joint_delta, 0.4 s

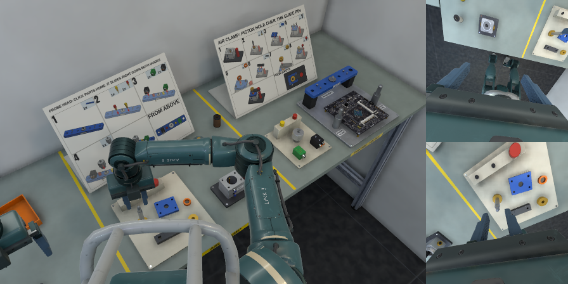R joints 91 35 -89 93 -89 91 -106, 491 -143 979, 0 1 -100, -28 -96 -1, 34. L joints 125 39 -87 108 -56 104 -106, 354 138 1202, 0 0 -100, 0 -100 0, 110. Torso joints 405. Base. Camera -74 -2 1860, 54 -37 -76, -57 -82 0

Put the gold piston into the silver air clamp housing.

R460499481495465460497500
